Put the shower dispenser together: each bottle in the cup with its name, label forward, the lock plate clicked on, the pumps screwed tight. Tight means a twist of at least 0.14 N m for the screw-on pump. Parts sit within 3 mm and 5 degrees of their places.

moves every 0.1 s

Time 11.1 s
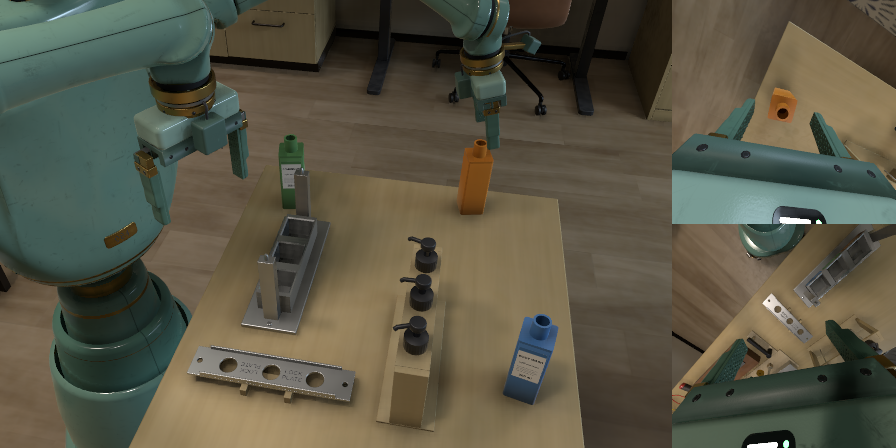C541 R461620402498600499560502580110e397568362 L564651486518598501507500400078e503587536

hold
hold
hold
L499507499500501500500
L498515499500502500500
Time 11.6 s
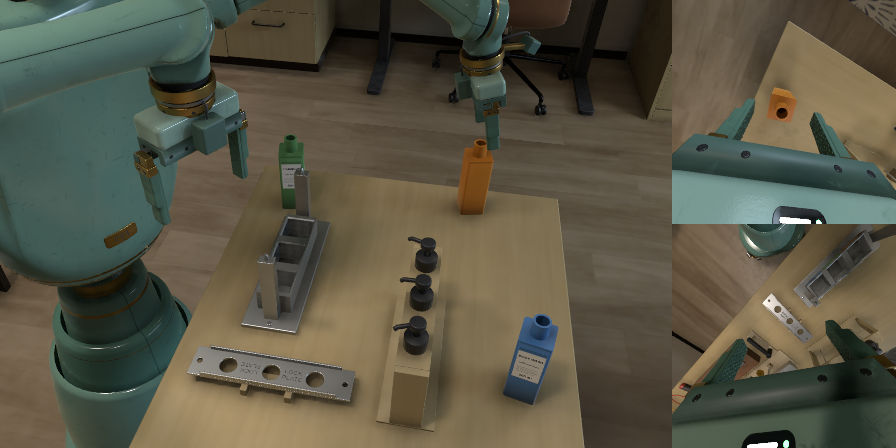C541 R461620402498600499560502580110e397568362 L563652485518598501506500400078e503587536

L498524499501502500500
L498530500
L498531500
L499528501
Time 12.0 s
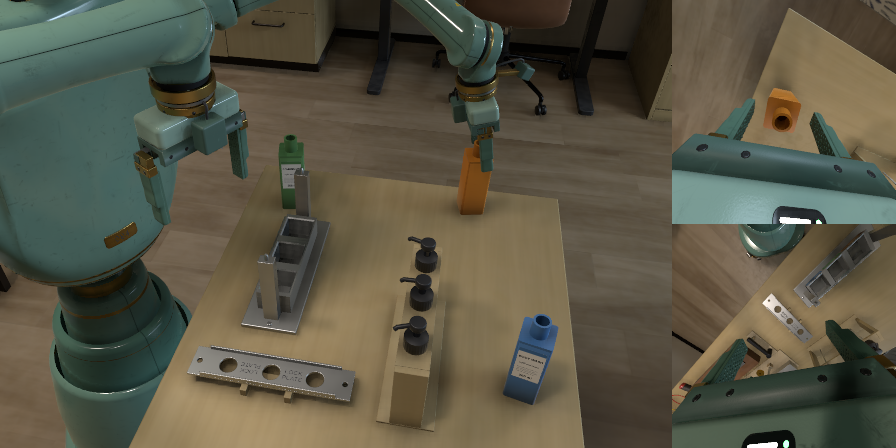C541 R462620402498600499560502580110e397568362 L563664485518598502505501400078e504590534

L499521501
L499514501
L500506500
hold
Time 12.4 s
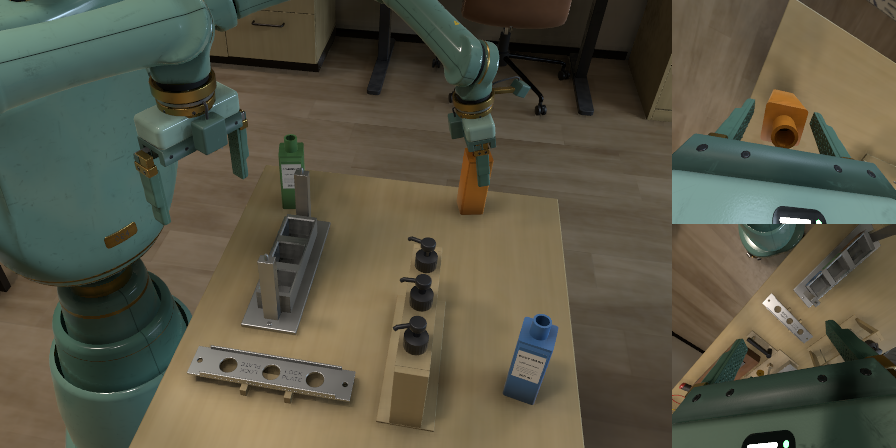C541 R462620402498600499560502580110e397568362 L563670485518598502505501400078e505592533

hold
L499499500499500500460
L499499500499500500460
L499499501500500500460
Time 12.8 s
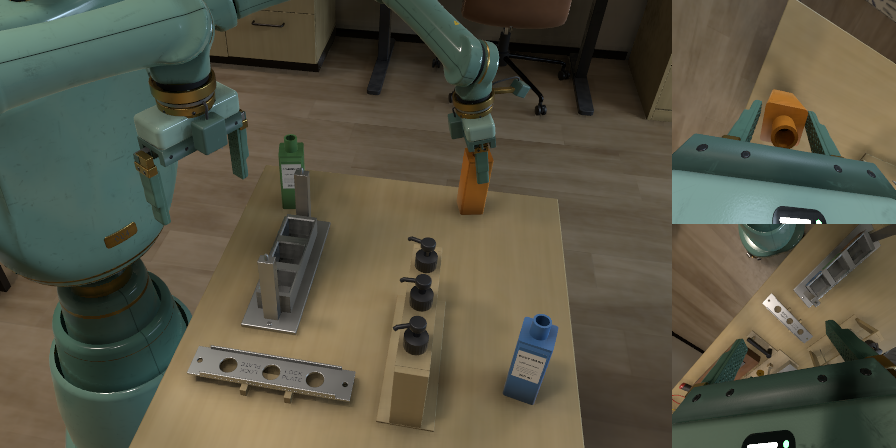C541 R461620402498600499560502580110e397568362 L563670485518598501505500400045e505593534

L500499501500500500460
L500499500500500500490
L499494500500500500490
L499487500500500500490
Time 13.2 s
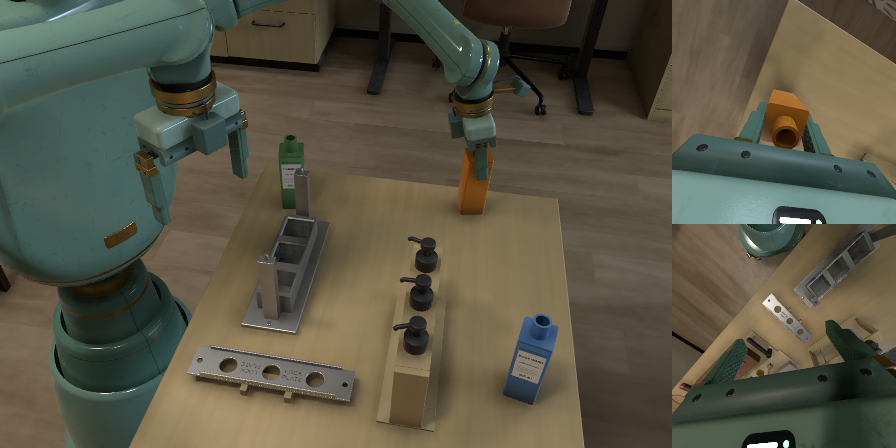C541 R462620402498600499560502580110e397568362 L563670485518598501505500400044e505592534

L499480500
L499476500
L499479500
L500484500
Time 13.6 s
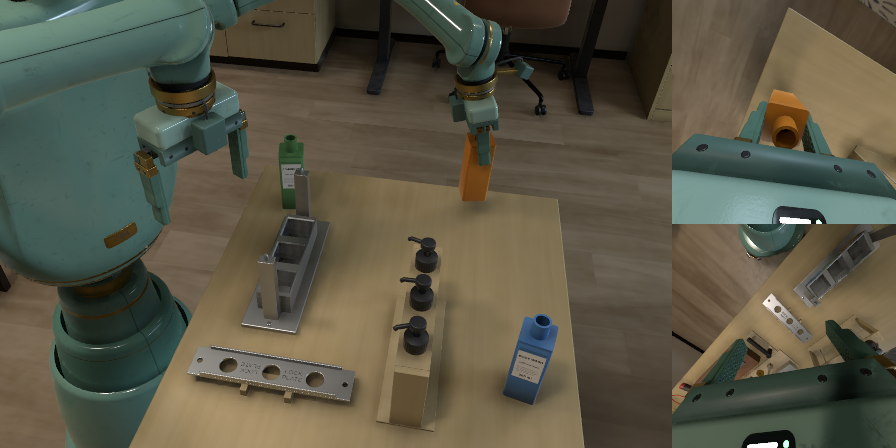C541 R461620402498600499560502580110e397568362 L562661485518598501505500400044e504590536

hold
L500497500
hold
hold
L492498491500496500500
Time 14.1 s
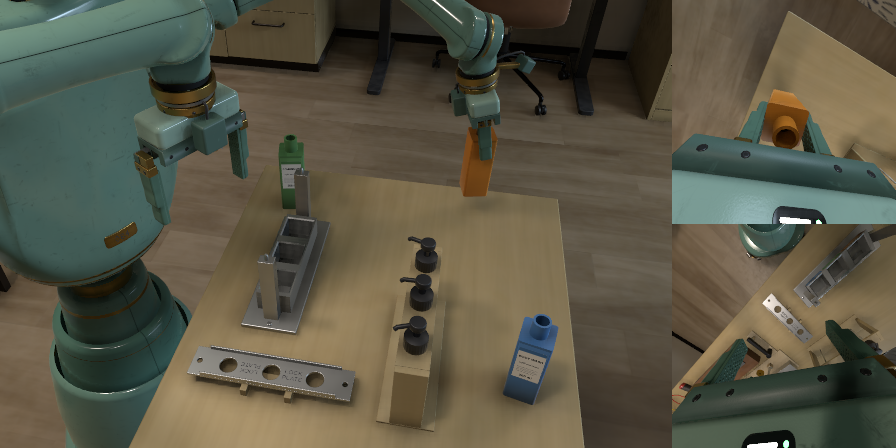C541 R462620402498600499560502580110e397568362 L563659485518598501505500400044e504589536

L484496481500491500500
L474494471501486500500
L467494465501482500500
L463494464500480500500
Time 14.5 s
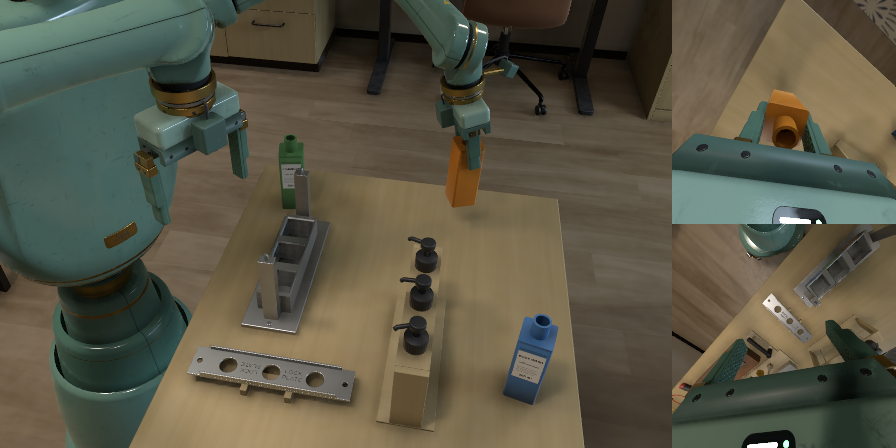C541 R462620402498600499560502580110e397568362 L553657474518598505524501403044e504583529

L462494465499479500500
L460494469500478501500
L459494472500478501500
L456494476500478501500
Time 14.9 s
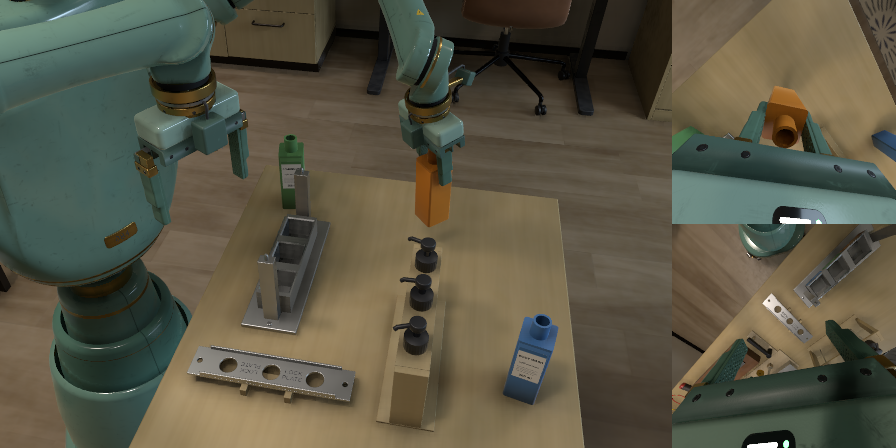C541 R462620402498600499560502580110e398568362 L537655460516598510553500415044e504573517

L454494480500478500500e495483479
L451494485500477500500e498493487
L449494489499477501500e500499493
L449494495499478501500e499498496
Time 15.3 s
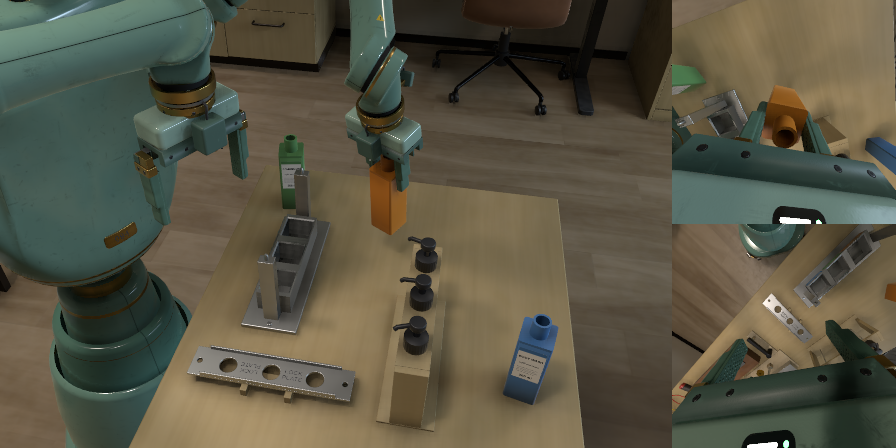C541 R461620402498600499560502580110e397568362 L517653453512598514578499437044e502568510

L449494501500478501500e498496498
L445494507500478501500e498496502
L443495512500478501500e497495504
L446498514500480501500e498496503
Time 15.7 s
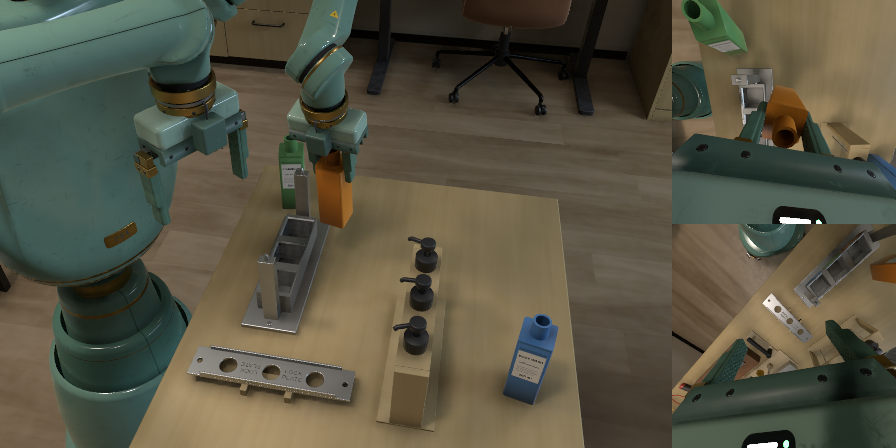C541 R461620402498600499560502580110e397568362 L495650455507598517594499465044e501566510

L454502512500482501500e500500500
L470508507500488501500
L486513503
L496510501
